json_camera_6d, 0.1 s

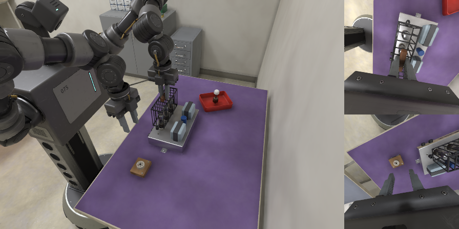R -144 35 707, 13 77 62, 50 -59 63, 40. L -32 -81 850, 3 74 67, 93 22 -29, 13. Camera 700, -3 -74 -67
{"right": {"position": [-0.144, 0.035, 0.707], "rotation": [-0.853, -0.229, 0.468, 0.504, -0.593, 0.628], "gripper": 0.040}, "left": {"position": [-0.032, -0.081, 0.850], "rotation": [0.364, -0.633, 0.683, 0.931, 0.224, -0.289], "gripper": 0.013}}

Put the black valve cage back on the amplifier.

{"right": {"position": [-0.144, 0.035, 0.707], "rotation": [-0.853, -0.229, 0.468, 0.504, -0.593, 0.628], "gripper": 0.040}, "left": {"position": [-0.031, -0.072, 0.858], "rotation": [0.364, -0.633, 0.683, 0.931, 0.223, -0.289], "gripper": 0.000}}
